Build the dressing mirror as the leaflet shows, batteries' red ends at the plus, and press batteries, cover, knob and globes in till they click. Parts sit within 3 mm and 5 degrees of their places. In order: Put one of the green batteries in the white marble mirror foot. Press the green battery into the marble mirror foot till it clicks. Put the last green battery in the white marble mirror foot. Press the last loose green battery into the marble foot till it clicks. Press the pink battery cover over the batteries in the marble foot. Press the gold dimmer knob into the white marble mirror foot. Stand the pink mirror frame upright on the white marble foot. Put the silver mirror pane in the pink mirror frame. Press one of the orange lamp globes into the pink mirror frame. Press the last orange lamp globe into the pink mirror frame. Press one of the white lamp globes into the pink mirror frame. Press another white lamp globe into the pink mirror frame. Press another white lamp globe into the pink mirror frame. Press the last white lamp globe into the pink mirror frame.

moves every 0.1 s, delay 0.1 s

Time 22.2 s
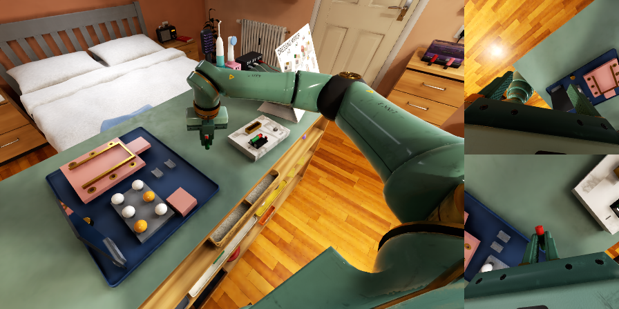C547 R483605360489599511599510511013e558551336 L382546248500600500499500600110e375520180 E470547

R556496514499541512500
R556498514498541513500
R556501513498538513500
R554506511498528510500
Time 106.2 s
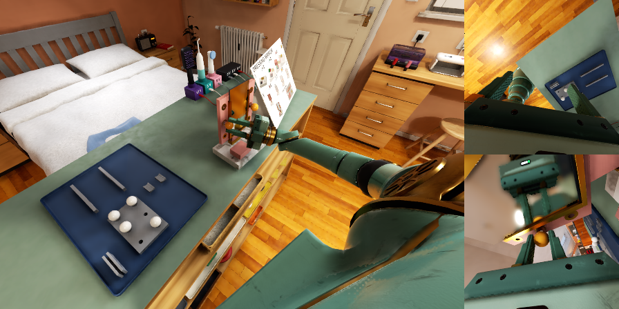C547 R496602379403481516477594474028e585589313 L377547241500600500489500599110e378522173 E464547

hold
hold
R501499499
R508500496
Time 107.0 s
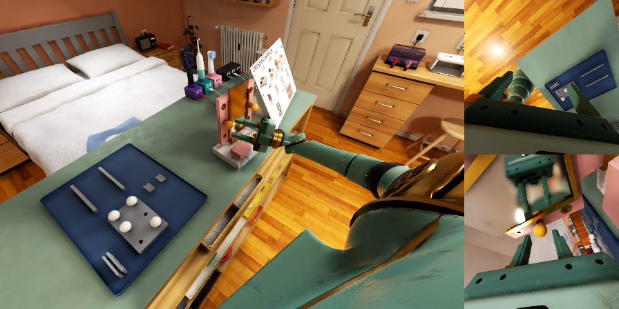C547 R501603376403481516477594474042e590588310 L377547241500600500489500599110e378522173 E464547

R480510459494491489500
R463512452490486480500
R455513452486482472500
R456513455484482468500
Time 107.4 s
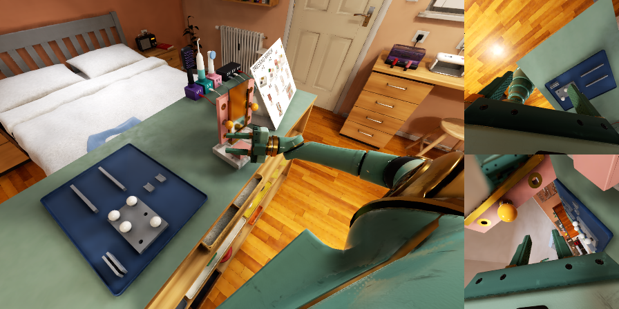C547 R495607361400498506496593464042e596582310 L377547241500600500489500599110e378522173 E464547

R461512459484483467505e480467538
R464511461486485466500e469476536
R464511462487487465500
R463512462487488463497
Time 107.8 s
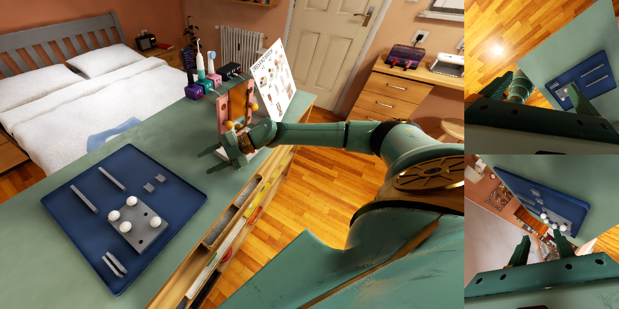C547 R476612341414544475551570450047e588570325 L377547241500600500489500599110e378521173 E464547

R460513461488489461500
R459515460490490460500
R461516459492491461500
R465517460495493468500
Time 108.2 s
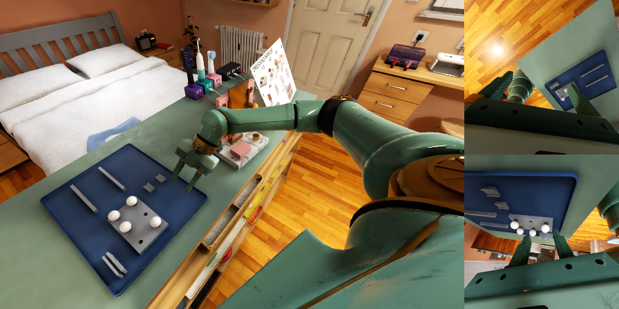C547 R459618325453575454585524452044e560564338 L377547241500600500489500599110e378521173 E464547

R469519463498496480500
R477518472499498490500
R486514482
R493508491
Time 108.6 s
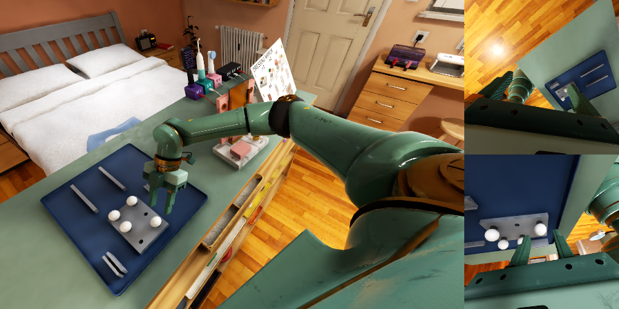C547 R448625312477583449590498457044e532563338 L377547241500600500489500599110e378521173 E464547

R497504496
R499502499
hold
hold
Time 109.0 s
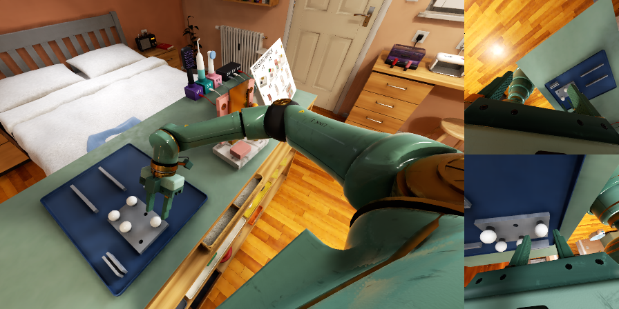C547 R446627310477583449590498457044e529565336 L377547241500600500489500599110e378521173 E464547

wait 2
R499504497
R498509495
R497513493
R496513492501500500500
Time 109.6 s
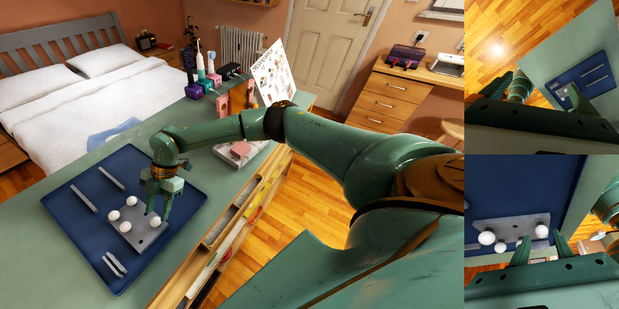C547 R446629309476583449590499457044e529566336 L377547241500600500489500599110e378522173 E464547

R496510493
R497507495
R499504497
hold
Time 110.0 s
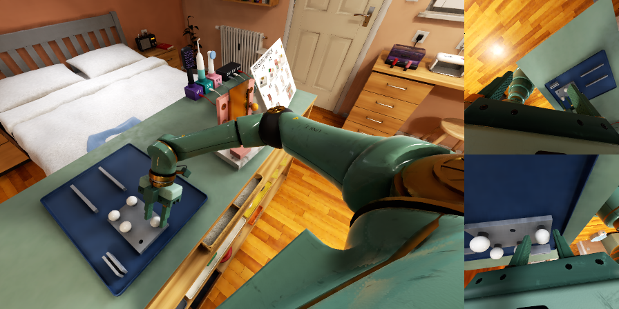C547 R444634306476583449590499456044e527568334 L377547241500600500489500599110e378522173 E464547

hold
R500500500500500500460
R500500500500500500460
R500500500500500500472
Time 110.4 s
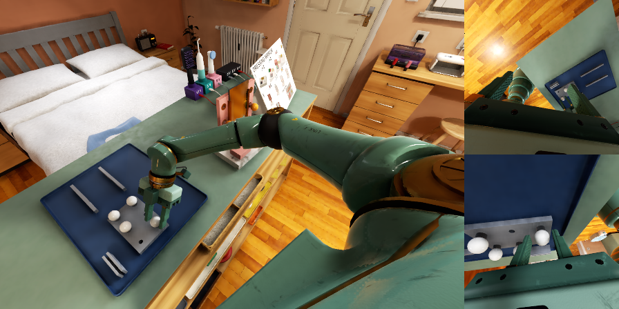C547 R444634306476583449590499456028e526569334 L377547241500600500489500599110e378522173 E464547

hold
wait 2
R500492500
R502483500
R511476503500500501500
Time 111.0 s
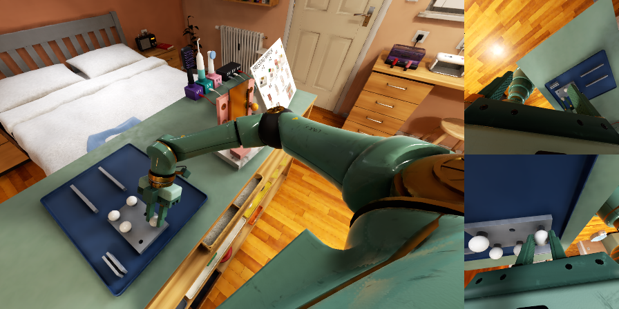C547 R444633306477583449590499456028e526568334 L377547241500600500489500599110e378522173 E464547

R524475507500500502500
R539479517503498506500
R550486526506497511500
R553490533510495517500
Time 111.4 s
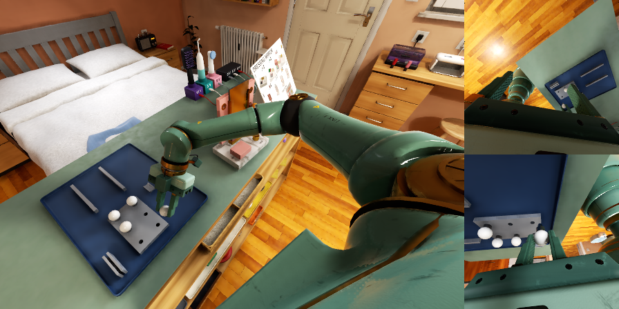C547 R453624310473583451590504457028e538563339 L377547241500600500489500599110e378522173 E464547

R551492535514494521500
R547493538517493523500
R546494542519494523500
R546496548521494523500
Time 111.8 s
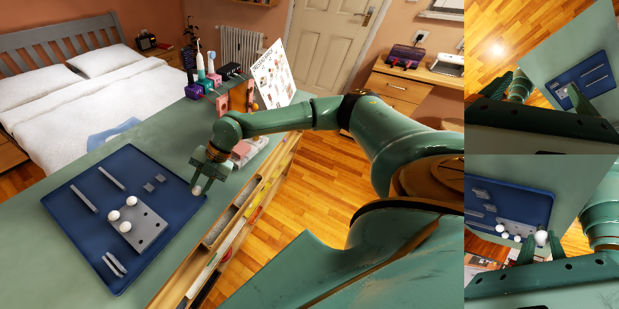C547 R476620326450580466586541470028e569560338 L377547241500600500489500599110e378522173 E464547

R545498552522495522500
R543499555523496520500
R542499556524497519500
R541500555526497518500
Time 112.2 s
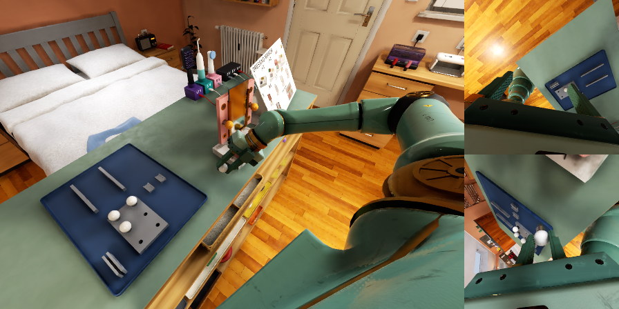C547 R492620345431571483573568491028e592556328 L377547241500600500489500599110e378522173 E464547

R540500554527498517500
R540499555528499515500
R542498556528500514500
R541497555526501513500
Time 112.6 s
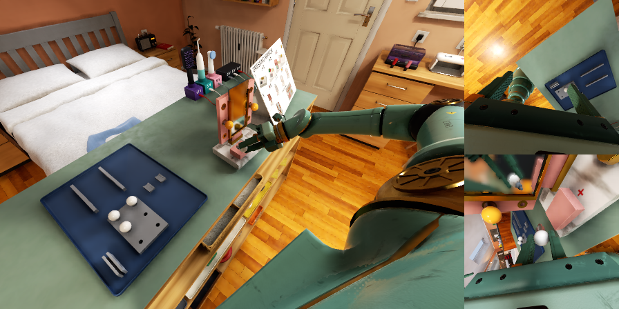C547 R512621371415553507553581525028e600556322 L377547241500600500489500599110e378522173 E464547

R539497553522502511500
R530496551515502507500
R519496548509501503500
R504496536
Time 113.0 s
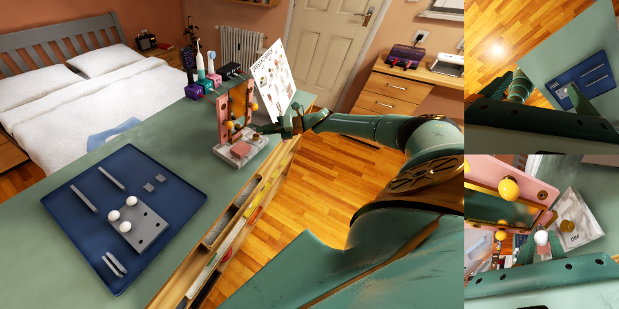C547 R527620393410537521543578546028e598564321 L377547241500600500489500599110e378522173 E464547

R494498521
R491499510
R494500505
hold
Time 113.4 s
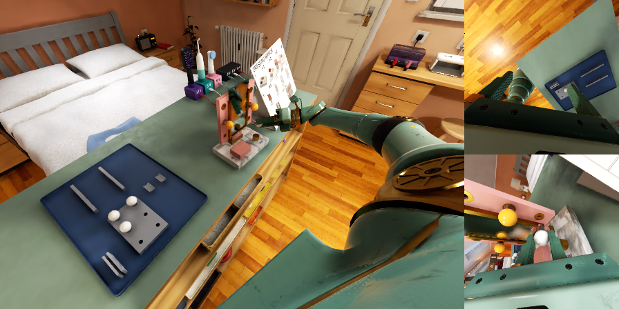C547 R526619402410537522543577548028e589568326 L377547241500600500489500599110e378522173 E464547

R499500500500500501500
hold
hold
hold
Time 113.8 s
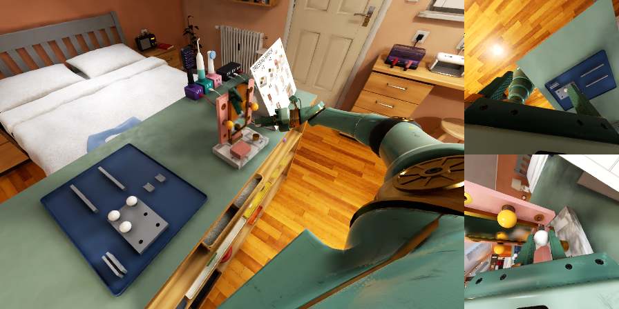C547 R525619402409536522542577548028e588569326 L377547241500600500489500599110e378522173 E464547

R496499504
R493499509500501500500
R490500510
R490499510499501499500
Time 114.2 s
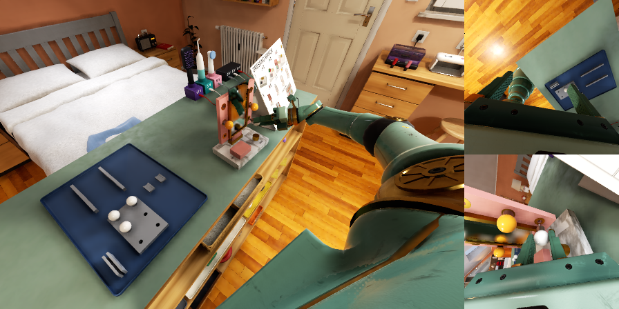C547 R523619404410536523543577547028e585570327 L377547241500600500489500599110e378522173 E464547

R490499509498500498500
R492498507
R496499504499500499500
hold
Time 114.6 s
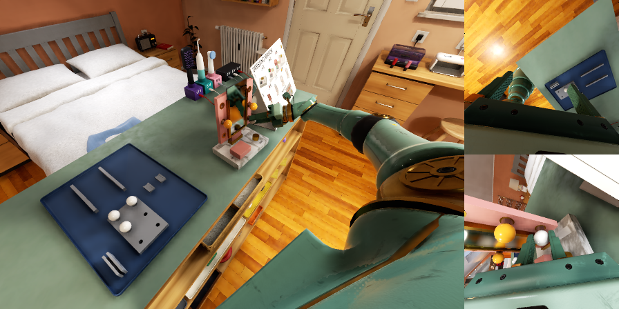C547 R520619407410539521544577546028e580570330 L377547241500600500489500599110e378522173 E464547

R500499501501501501500
R502500500502501502500
R502500499502501502500
hold
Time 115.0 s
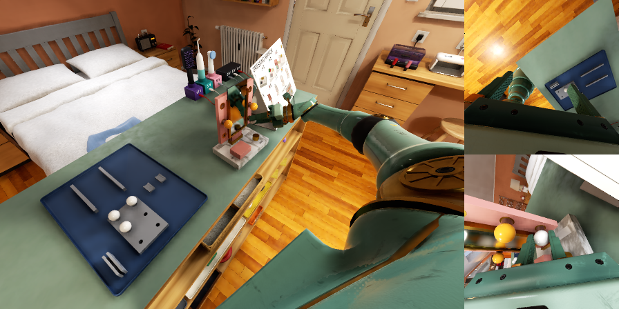C547 R520619407410538522543577546028e580570330 L377547241500600500489500599110e378522173 E464547

R501499500
hold
hold
R501499500500500500515
R501499500500500500514
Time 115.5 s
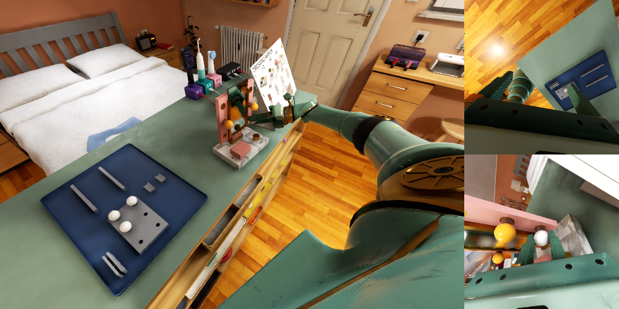C547 R521619407410537522543577547028e581570329 L377547241500600500489500599110e378521173 E464547

hold
hold
R504499498
R510497494
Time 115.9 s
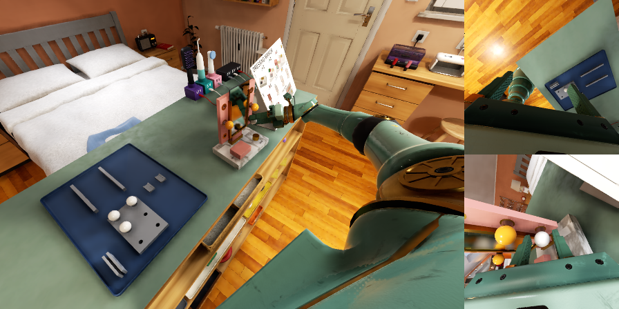C547 R521619407410537522543577547042e581570329 L377547241500600500489500599110e378522173 E464547

R517496488
R521495481e531487487
R515494468498500500500e539479482
R500496450494500499500
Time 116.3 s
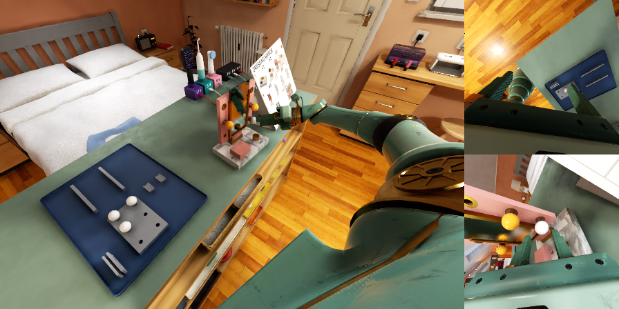C547 R528617401410537523543577547042e589567326 L377547241500600500489500599110e378521173 E464547

R484499438487500497500
R472501436480500495500
R465502441475501493500
R460503446472503492500
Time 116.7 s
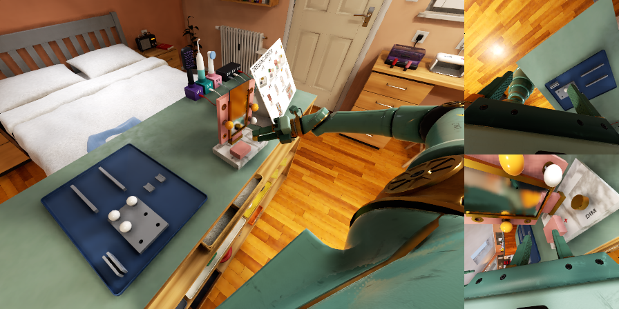C547 R520617377412546515548583529042e603556319 L377548241500600500489500599110e378522173 E464547

R456503451472504491505
R453502457473504490500
R451502462474505488497
R449504465473507487500
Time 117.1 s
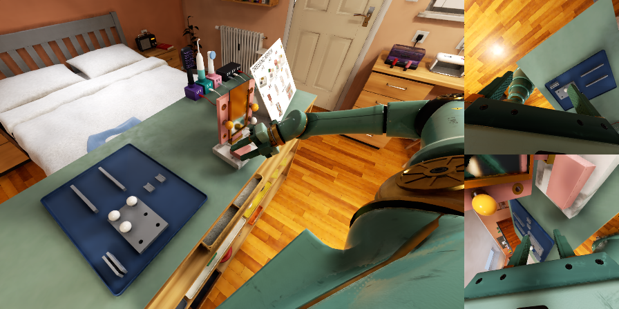C547 R502618357420560499560580494047e601553322 L377548241500600500489500599110e378522173 E464547

R446504467474508485500e458509528
R445504470475509484500
R443502473476510483500
R441503474476510482500
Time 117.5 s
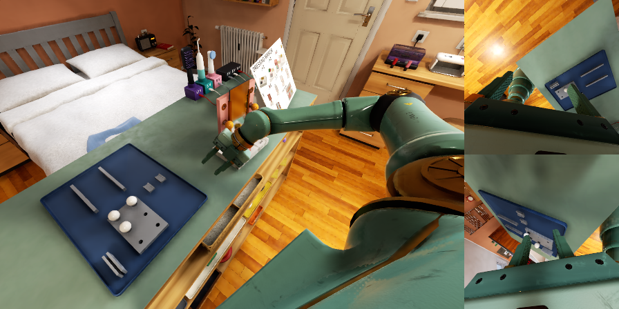C547 R479619344433572483572557460045e585557332 L377547241500600500489500599110e378521173 E464547

R440503476477511481500
R440505477479511480500
R440506480482511481500
R441508484485510484500
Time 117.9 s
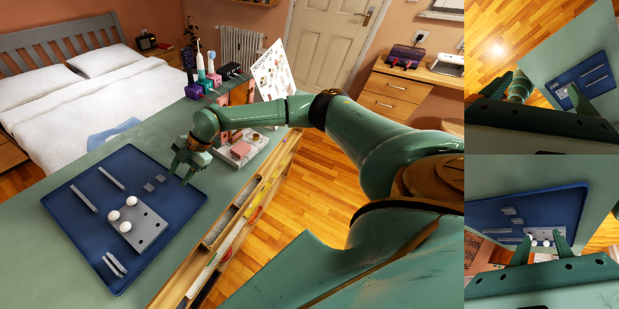C547 R454621334451581467575520437045e555561340 L377547241500600500489500599110e378521173 E464547

R443510486489508488500
R447510487494504493500
R455510489498502497500
R469509492
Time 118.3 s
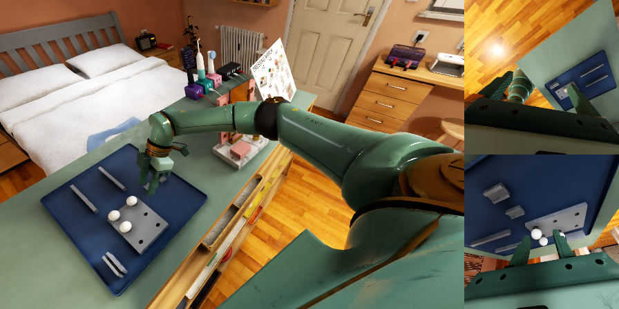C547 R431624328460582459570498429045e524563335 L377547241500600500489500599110e378521173 E464547

R484508495
R494506498
R498503500
R499501500501500500500
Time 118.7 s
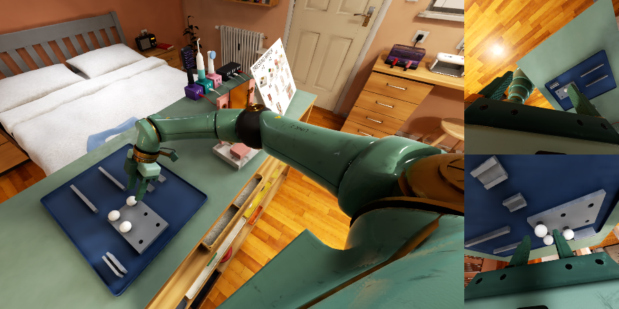C547 R424627326460582460570498428045e514565330 L377547241500600500489500599110e378521173 E464547

R500500500
hold
hold
hold
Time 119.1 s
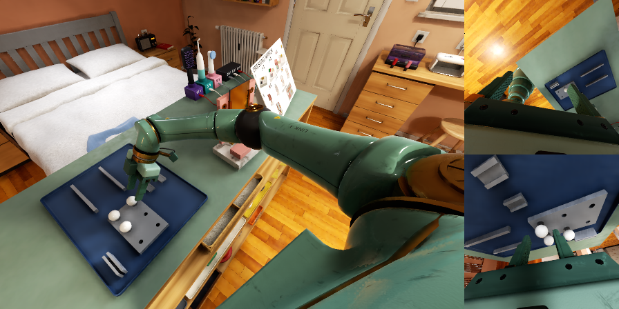C547 R424628327460583460570499428045e513565330 L377547241500600500489500599110e378522173 E464547

hold
R497505497
R495509495
R494511493
R495510494
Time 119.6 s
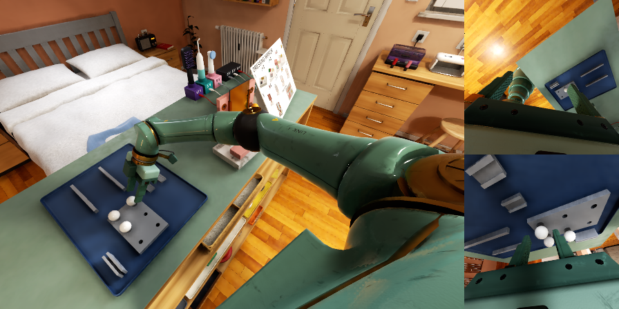C547 R423630326461583460570499428045e512566329 L377547241500600500489500599110e378522173 E464547

R496510495
R496508496
R497504497
hold
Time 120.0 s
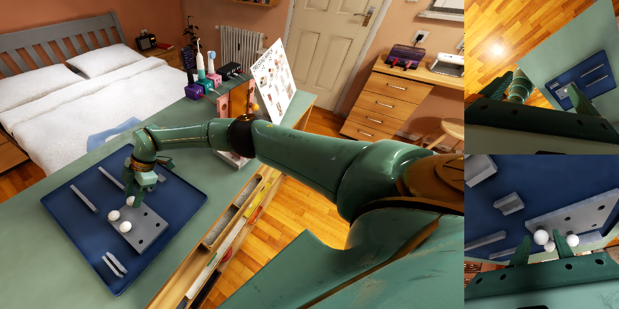C547 R421634323460583460570499428045e509568326 L377547241500600500489500599110e378522173 E464547

hold
R501499500500499501460
R501499500500499501460
R500499500500500500460
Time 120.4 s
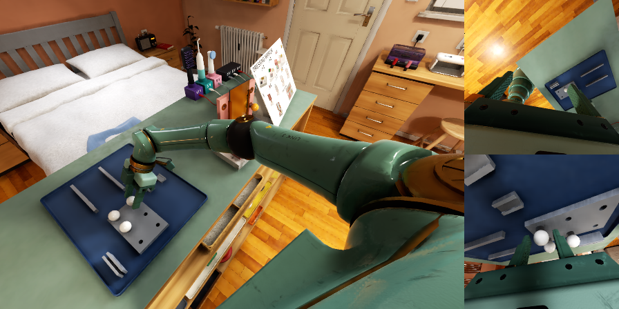C547 R420634323460583460570499429040e509568326 L377547241500600500489500599110e378522173 E464547

hold
hold
hold
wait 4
R500492501
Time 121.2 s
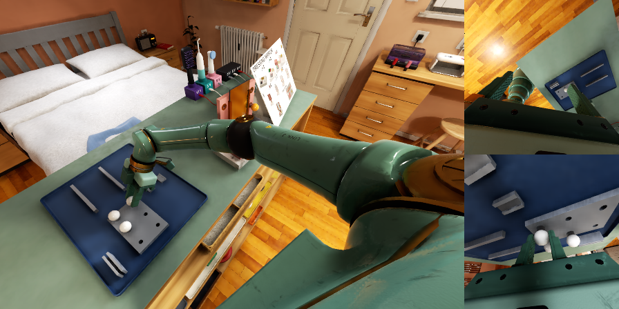C547 R420634323460583460570499429028e509568326 L377547241500600500489500599110e378522173 E464547

R502482502
R509468505
R520460509
R533457515
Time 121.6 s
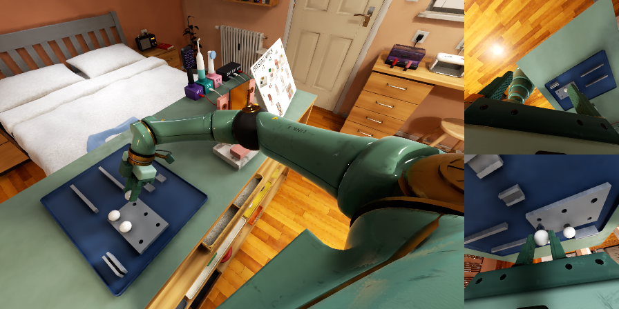C547 R422627324460583461570499428028e512564329 L377547241500600500489500599110e378522173 E464547

R544460519
R552464522
R557466524
R559469524499501501500
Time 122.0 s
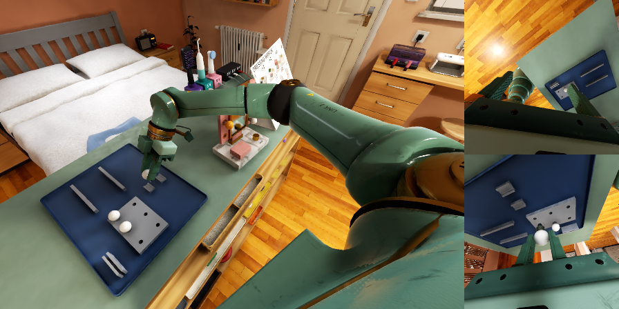C547 R438611332460583461570500428028e531555339 L377547241500600500489500599110e378522173 E464547

R558471523500503505500
R556474524501509514500e579494497
R554476527502516523500
R553478528503522531500
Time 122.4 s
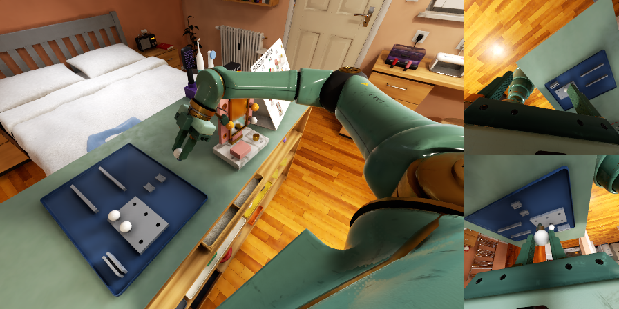C547 R464598343445577467562510422028e559550342 L377547241500600500489500599110e378522173 E464547

R552479528503523534500
R544482525503520531500
R534486523503516525500
R529489521502514521500
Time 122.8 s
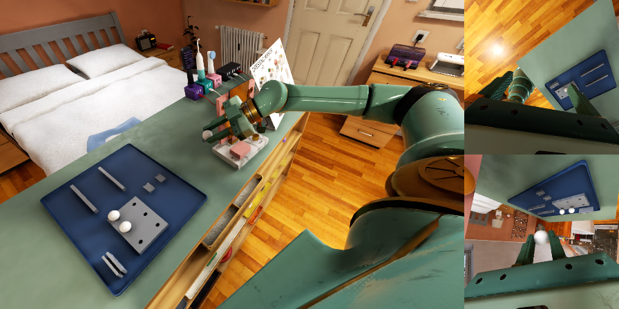C547 R483590354412546490527533410028e592552329 L377547241500600500489500599110e377522173 E464547

R528491520502514520500
R529492519502513520500
R529493519502513520500
R528492520502513520500
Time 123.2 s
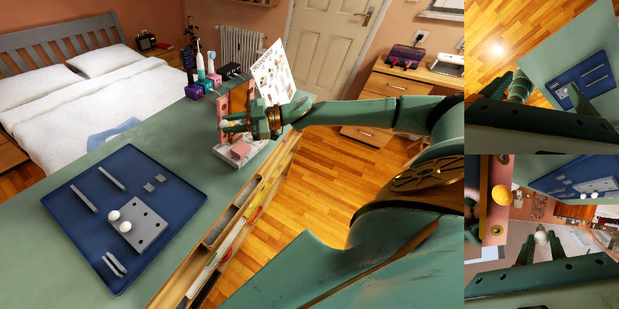C547 R493586360403523506504539408028e604551320 L377547241500600500489500599110e378522173 E464547

R532492525502514524500
R540491535503517531500
R549493546503521537500e495546488
R553498553503522539500e483563487
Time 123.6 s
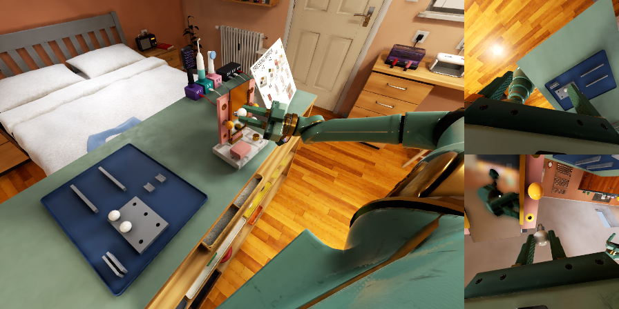C547 R509582373405483528468536412028e607555315 L377547241500600500489500599110e378522173 E464547

R547503555503519535500e470565493
R533508555503514524500
R517508548501508514500
R503506534
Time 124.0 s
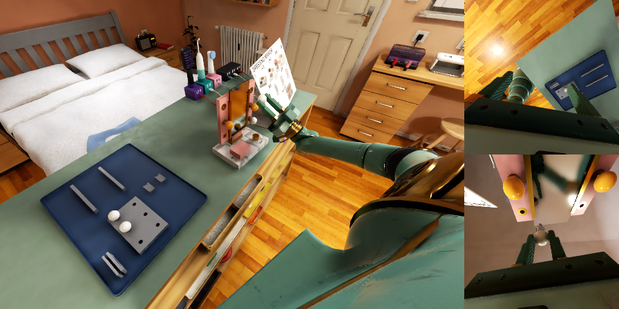C547 R526584394428447545438519424028e596578313 L377547241500600500489500599110e378522173 E464547

R497504520
R497502510
R499500505500501500500
hold
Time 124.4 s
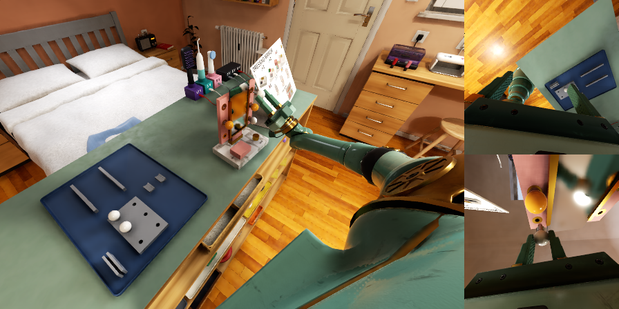C547 R525585402431445546436517425028e587583318 L377547241500600500489500599110e378522173 E464547

hold
hold
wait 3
R497500503500501500500
R494499507500502500500
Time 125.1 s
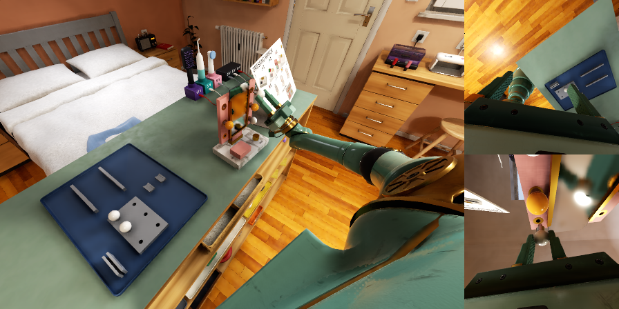C547 R525585402431445547436517425028e586583318 L377547241500600500489500599110e378522173 E464547

R492499510500502500500
R492498510499501499500
R491498509498501498500
R492498508
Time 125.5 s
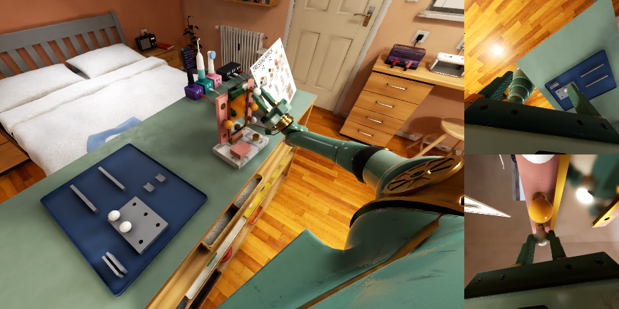C547 R521585406431446548435517426028e582584319 L377547241500600500489500599110e378522173 E464547

R496499505
R499499502500500500500
R503500499501500501500
R505500497502500502500
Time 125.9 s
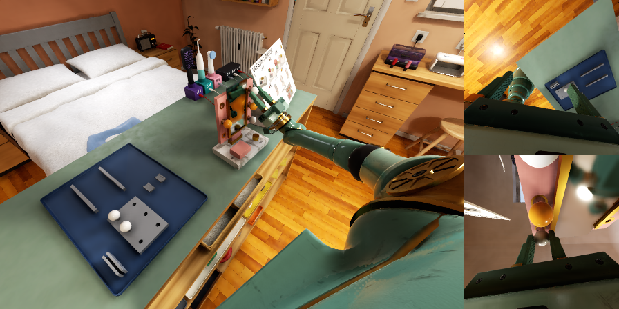C547 R520585408431447549435517426028e581584321 L377547241500600500489500599110e378522173 E464547

R505500497
hold
hold
hold
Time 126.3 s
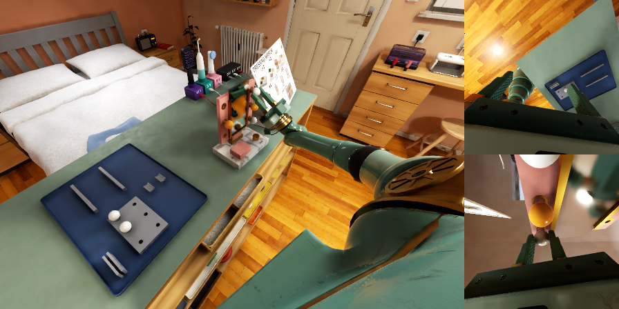C547 R521585407432445548435517426028e581585320 L377547241500600500489500599110e378522173 E464547

hold
R501499500500501500514
hold
R500500499500500500500
hold
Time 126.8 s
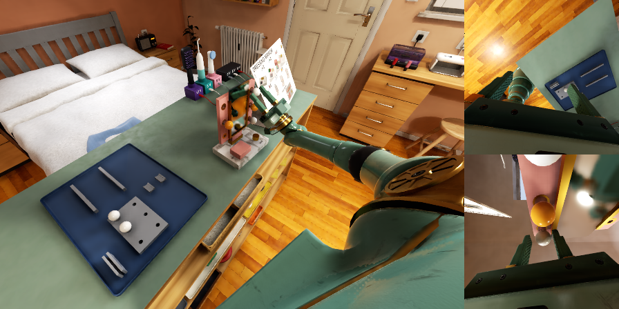C547 R521585407432445548434517427042e581585320 L377547241500600500489500599110e378522173 E464547

R503501497
R510504492
R515508482
R516512471
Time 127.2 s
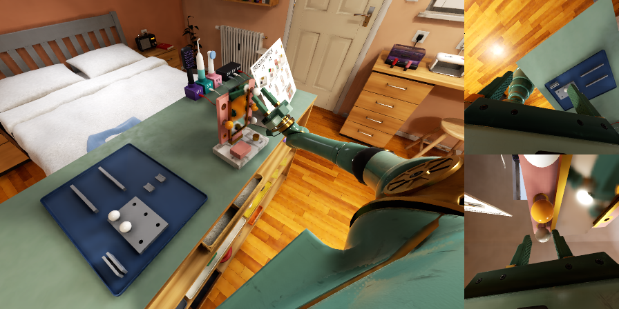C547 R524586405432445548434517427042e583585319 L377547241500600500489500599110e378522173 E464547

R508515458499497494500
R492517446498492485500
R476518440498487475500
R464519441497482466500
